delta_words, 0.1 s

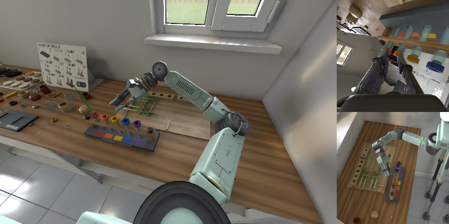R -230 349 392, -81 49 -33, 56 44 -70, 20. Base. Camera 501, 0 71 71, 100 0 0

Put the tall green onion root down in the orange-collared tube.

R right 14 down 7 away 8 tipaway 13 ccw 13 tipright 1
